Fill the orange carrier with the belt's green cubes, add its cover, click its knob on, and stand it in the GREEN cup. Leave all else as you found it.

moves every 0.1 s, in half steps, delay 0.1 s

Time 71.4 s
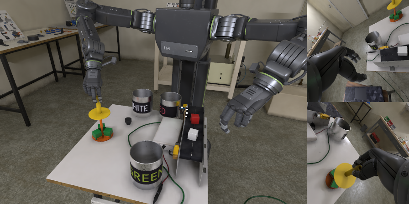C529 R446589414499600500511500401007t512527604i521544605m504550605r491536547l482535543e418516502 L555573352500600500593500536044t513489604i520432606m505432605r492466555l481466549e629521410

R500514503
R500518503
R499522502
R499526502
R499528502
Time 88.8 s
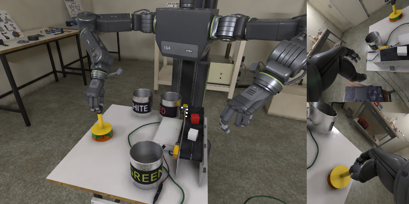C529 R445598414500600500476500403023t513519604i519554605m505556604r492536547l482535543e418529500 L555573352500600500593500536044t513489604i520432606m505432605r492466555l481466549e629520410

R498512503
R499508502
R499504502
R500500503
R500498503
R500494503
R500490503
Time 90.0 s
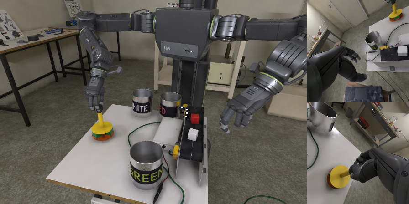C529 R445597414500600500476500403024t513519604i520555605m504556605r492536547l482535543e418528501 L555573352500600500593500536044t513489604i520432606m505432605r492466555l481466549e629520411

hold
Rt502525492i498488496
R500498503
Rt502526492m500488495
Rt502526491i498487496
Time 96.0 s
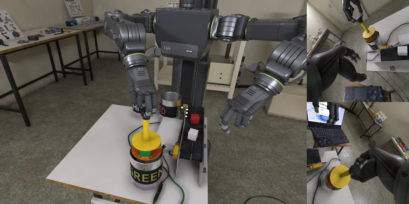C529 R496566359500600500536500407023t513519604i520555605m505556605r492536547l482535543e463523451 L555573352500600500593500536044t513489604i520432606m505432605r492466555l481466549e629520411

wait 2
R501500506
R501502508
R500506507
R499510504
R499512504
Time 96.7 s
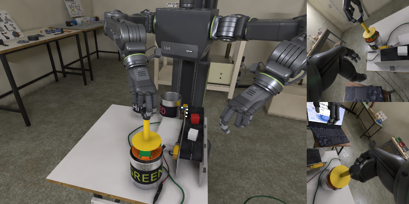C529 R496567360500600500536500407023t513519604i520555605m505556605r492536547l482535543e462523452 L555573352500600500593500536044t513489604i520432606m505432605r492466555l481466549e629520411

R500514503e506504499
R499514504
R499514504
R499512504
R500512503
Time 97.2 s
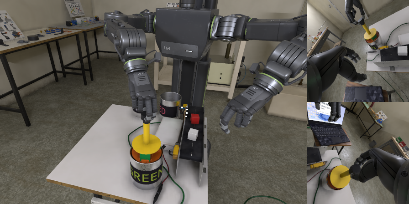C529 R496570360500600500536500407023t513519604i520555605m505556605r492536547l482535543e462524452 L555573352500600500593500536044t513489604i520432606m505432605r492466555l481466549e629520411

R500508503
hold
hold
hold
hold
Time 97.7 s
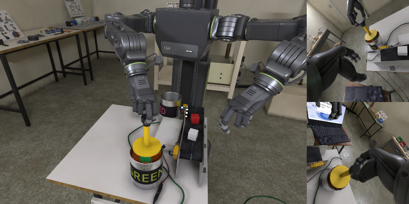C529 R496572359500600500536500407023t513519604i520555605m505556605r492536547l482535543e462525451 L555573352500600500593500536044t513489604i520432606m505432605r492466555l481466549e629520411

R499508504
R499520504
R499528504
R499530504
R500532503m500484492
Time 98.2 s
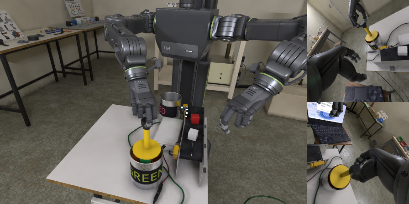C529 R496576360500600500536500407023t513519604i520555605m505556605r492536547l482535543e462527451 L555573352500600500593500536044t513489604i520432606m505432605r492466555l481466549e629520411

R502532504
R502530504
R501530506e504530501
R499530504
R498532503
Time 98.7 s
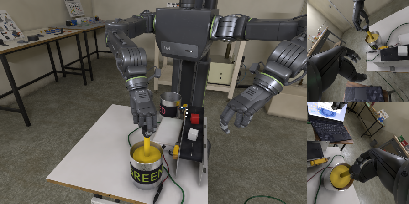C529 R497583360500600500536500407023t513519604i520555605m506556605r492536547l482535543e463531451 L555573352500600500593500536044t513489604i520432606m505432605r492466555l481466549e629520411

R498530503
R498530503
R499528504
R499530504
R500526503
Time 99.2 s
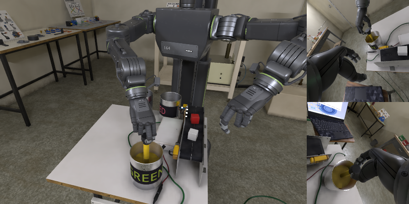C529 R496590360500600500536500407023t513519604i520554605m506556604r492536547l482535543e464536451 L555573352500600500593500536044t513489604i520432606m505432605r492466555l481466549e629520411

R500520503
R500514503
R500512503
R499508504
hold
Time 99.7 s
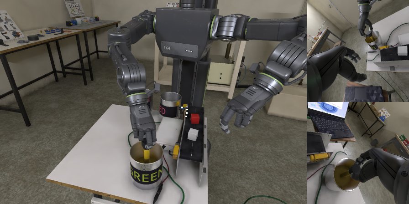C529 R496594359500600500536500407023t513519604i520554605m506556604r492536547l482535543e465539451 L555573352500600500593500536044t513489604i520432606m505432605r492466555l481466549e629520411

hold
hold
R502498504
R502500504
R501504506t504532487
R499504504
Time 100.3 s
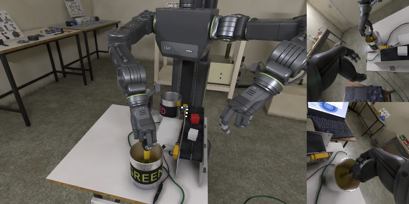C529 R497595359500600500536500407023t513519604i520554605m506556604r492536547l482535543e465539451 L555573352500600500593500536044t513489604i520432606m505432605r492466555l481466549e629520411

R499506504
R499504504
R500506503
R500504503
hold
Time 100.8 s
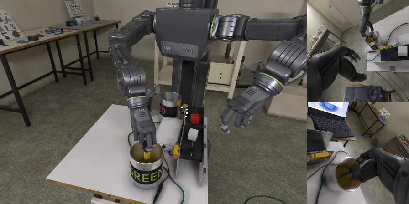C529 R497597359500600500536500407023t513519604i520555605m506556604r492536547l482535543e465540451 L555573352500600500593500536044t513489604i520432606m505432605r492466555l481466549e629520411

R499502504
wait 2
Rt501517496i499492498m500492497
Rt500500501i500499500m500499500
Rt500499500i500501500m500501500
Rt500499500i500502500m500501500
R499502504t500499499i500502500m500502500
Rt500498500i500502500m500502500
Rt500494500i500508500m500509500r500499503l500499502
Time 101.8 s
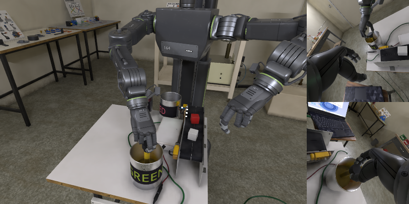C529 R497597359500600500536500407029t513516605i520557606m506558605r492536547l482535543e466541451 L555573352500600500593500536044t513489604i520432606m505432605r492466555l481466549e629520410

Rt500490500i500513500m500513500
Rt500492500m500510501r500498506l501498505
Rt500496500r500500504l500500503
Rm499501500r500500502l500500503
Rr500500502
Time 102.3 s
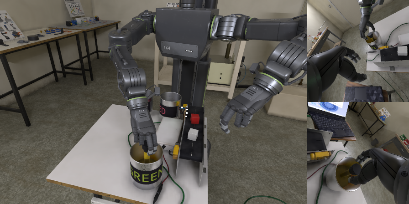C529 R497597360500600500536500407051t513507605i520570606m506571606r492534552l482533547e466541451 L555573352500600500593500536044t513489604i520432606m505432605r492466555l481466549e629520411

hold
hold
R499480504t500497500i500504500m500503500r500500502l501499502
R499460504t500492500i500509500m500509500
R499444504t500487500i500514500m500514500l500500501
R498440506t500486499i500514499m500515500
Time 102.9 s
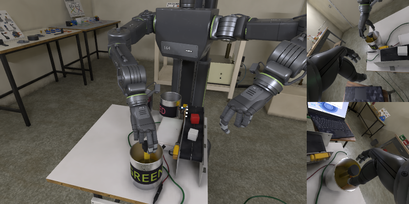C529 R497594360500600500536500407063t513502605i520578606m505577605r492534556l482533550e465539451 L555573352500600500593500536044t513489604i520432606m505432605r492466555l481466549e629520411

R498438506t500490498e492464497
R497440510e488462499
R485442526
R468448549
R455452566
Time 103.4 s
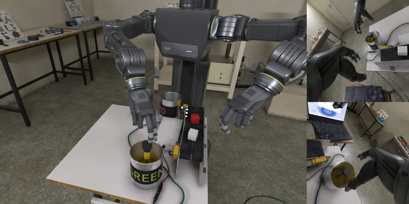C529 R495582362500600500536500407080t513489603i520588605m505589605r492534556l482533550e461532452 L555573352500600500593500536044t513489604i520432606m505432605r492466555l481466549e629520411

R449454574
R448454576
R450454575
R452454577e434470558
R452454577e437470563
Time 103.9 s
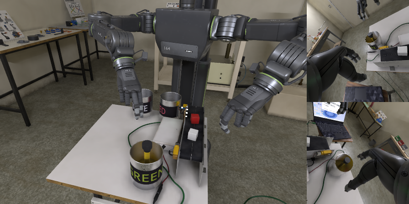C529 R485572376500600499536499407080t513489603i520588605m505590605r492534556l482533550e443525463 L555573352500600500593500536044t513489604i520432606m505432605r492466555l481466549e629520411

R451454578
R451456571
R464468551
R481482528
R494494511
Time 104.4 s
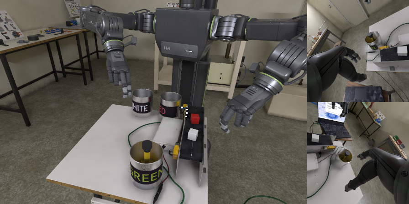C529 R476564389500600499536499407080t513489603i520588605m505590605r492534556l482533550e431520476 L555573352500600500593500536044t513489604i520432606m505432605r492466555l481466549e629520411

hold
hold
hold
hold
hold
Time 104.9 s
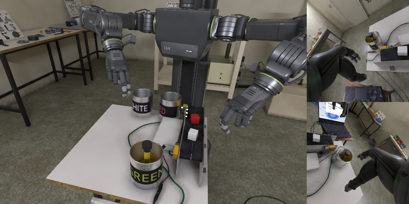C529 R476563390500600500536500407080t513489603i520588605m505590605r492534556l482533550e430520477 L555573352500600500593500536044t513489604i520432606m505432605r492466555l481466549e629520411

hold
hold
hold
hold
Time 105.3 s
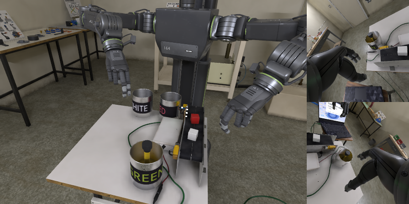C529 R476563390500600500536500407080t513489603i520588605m505590605r492534556l482533550e430520477 L555573352500600500593500536044t513489604i520432606m505432605r492466555l481466549e629520411

hold
hold
hold
hold
hold
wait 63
done
